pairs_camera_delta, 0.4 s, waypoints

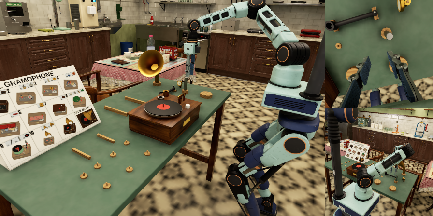R 171 -223 1372, -2 91 42, 52 -35 78, 45. Base. Camera 530, 3 -91 -42

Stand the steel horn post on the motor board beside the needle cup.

position x=+0 y=+0 z=+0 rotation rx=+0.1 ry=+0.0 rz=+0.0 | base forward=+36 left=-31 turn_left=+0.0
